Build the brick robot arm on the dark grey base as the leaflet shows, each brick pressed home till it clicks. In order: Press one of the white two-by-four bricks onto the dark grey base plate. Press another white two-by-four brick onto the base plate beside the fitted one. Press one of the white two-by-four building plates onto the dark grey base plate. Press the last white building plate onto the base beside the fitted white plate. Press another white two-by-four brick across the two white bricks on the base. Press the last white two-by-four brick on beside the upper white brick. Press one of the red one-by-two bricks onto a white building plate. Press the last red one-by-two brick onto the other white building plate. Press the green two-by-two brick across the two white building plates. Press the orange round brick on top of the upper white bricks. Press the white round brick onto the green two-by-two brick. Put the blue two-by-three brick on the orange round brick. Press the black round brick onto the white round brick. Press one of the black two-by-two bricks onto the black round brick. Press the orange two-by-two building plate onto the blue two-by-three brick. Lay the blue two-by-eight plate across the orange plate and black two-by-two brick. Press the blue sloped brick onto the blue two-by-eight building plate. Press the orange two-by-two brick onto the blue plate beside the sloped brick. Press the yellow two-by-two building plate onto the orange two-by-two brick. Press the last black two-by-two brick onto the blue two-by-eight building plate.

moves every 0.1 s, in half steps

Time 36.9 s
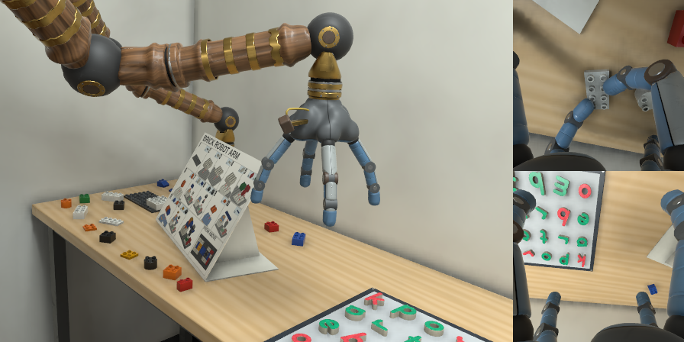C514 R532568474500600500491500600195t500390679i609500679m500609679r391500679e428515478 L479633649500600500404500472025t500522663i638500664m500477663r362500664e397516601

L491480505502486499500i503500497m500503498r497500497
L483462513502472499500i502500498r498500498
L466454526500456500500t500498498i501500499r499500499
L449452535498442499500
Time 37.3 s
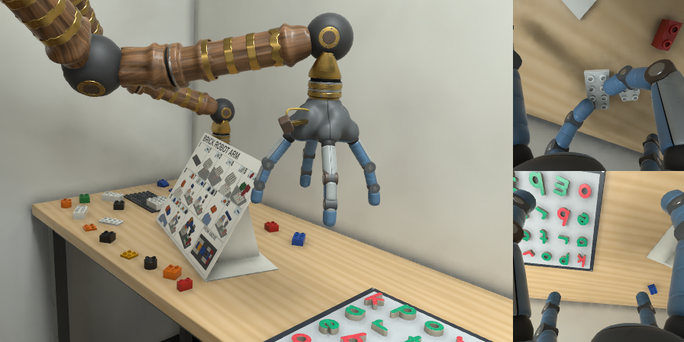C514 R532568474500600500491500600195t500390679i609500679m500609679r391500679e428515478 L474625653500600500415500447025t500522663i636500666m500477663r364500666e392515602

L435454541499436498500
L426460541500434500500i503500498
L417464538498434501500
L407468532498434501500
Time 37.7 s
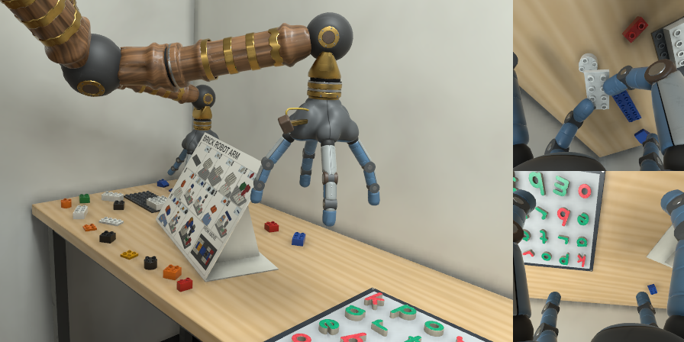C514 R532568474500600500491500600195t500390679i609500679m500609679r391500679e428515478 L457617663501600500452500412025t500522663i638500665m500477663r365500666e379515602

L397472524500438500500
L392478515501448502500
L389486504501462502500
L386496494500478500500
